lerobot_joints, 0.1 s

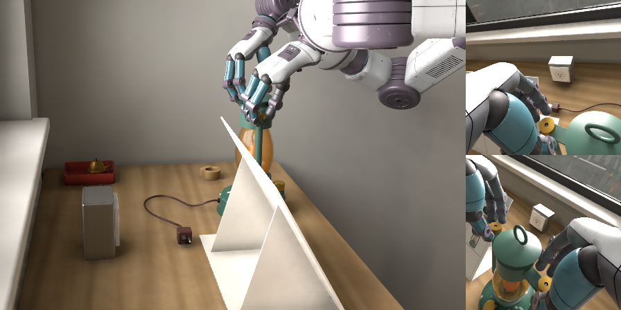R joints 32 50 3 113 76 -86 1, 597 -366 260, -12 24 -96, 89 46 0, 34, tips 21 30 153, 34 85 154, 9 86 155. L joints 105 5 -97 107 53 -104 147, 600 -208 259, 18 -22 -96, -75 -66 1, 34, tips 21 -31 153, 34 -85 154, 9 -85 154. Torso joints 524. Base. Camera 823 1136 598, -11 -95 -30, -99 11 3
{"right_j1.pos": 31.9, "right_j2.pos": 50.1, "right_j3.pos": 3.3, "right_j4.pos": 113.0, "right_j5.pos": 76.0, "right_j6.pos": -85.9, "right_j7.pos": 0.7, "right_grip.pos": 29, "right_thumb_x.pos": 21.1, "right_thumb_y.pos": 30.4, "right_thumb_z.pos": 153.4, "right_index_x.pos": 33.6, "right_index_y.pos": 84.7, "right_index_z.pos": 154.4, "right_middle_x.pos": 9.0, "right_middle_y.pos": 85.7, "right_middle_z.pos": 154.6, "left_j1.pos": 105.1, "left_j2.pos": 4.9, "left_j3.pos": -97.3, "left_j4.pos": 107.0, "left_j5.pos": 52.9, "left_j6.pos": -104.4, "left_j7.pos": 147.0, "left_grip.pos": 28, "left_thumb_x.pos": 21.3, "left_thumb_y.pos": -31.1, "left_thumb_z.pos": 153.3, "left_index_x.pos": 33.8, "left_index_y.pos": -85.5, "left_index_z.pos": 154.5, "left_middle_x.pos": 8.8, "left_middle_y.pos": -84.8, "left_middle_z.pos": 154.1, "t1.pos": 524.2, "forward.pos": 0.0, "left.pos": 0.0, "turn_left.pos": 0.0}

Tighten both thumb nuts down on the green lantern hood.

{"right_j1.pos": 32.9, "right_j2.pos": 50.2, "right_j3.pos": 2.8, "right_j4.pos": 111.9, "right_j5.pos": 78.3, "right_j6.pos": -86.7, "right_j7.pos": -2.0, "right_grip.pos": 28, "right_thumb_x.pos": 20.9, "right_thumb_y.pos": 30.8, "right_thumb_z.pos": 153.6, "right_index_x.pos": 33.7, "right_index_y.pos": 84.6, "right_index_z.pos": 154.4, "right_middle_x.pos": 9.0, "right_middle_y.pos": 85.5, "right_middle_z.pos": 154.5, "left_j1.pos": 104.9, "left_j2.pos": 3.5, "left_j3.pos": -97.0, "left_j4.pos": 105.7, "left_j5.pos": 54.3, "left_j6.pos": -107.5, "left_j7.pos": 149.6, "left_grip.pos": 28, "left_thumb_x.pos": 21.5, "left_thumb_y.pos": -30.9, "left_thumb_z.pos": 153.3, "left_index_x.pos": 33.7, "left_index_y.pos": -85.5, "left_index_z.pos": 154.4, "left_middle_x.pos": 8.8, "left_middle_y.pos": -85.0, "left_middle_z.pos": 154.1, "t1.pos": 524.1, "forward.pos": 0.2, "left.pos": -0.1, "turn_left.pos": 0.0}
